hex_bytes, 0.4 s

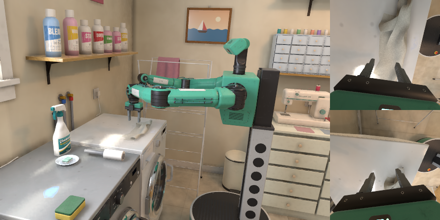R -157 480 1820, -2 99 -12, 100 2 3, 61. L -185 511 1559, 1 100 6, 93 1 -36, 60. Camera 603, 1 27 96, 100 -4 0

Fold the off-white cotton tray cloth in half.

4EBA109BD818947B6A7114E57B28007E173B928733
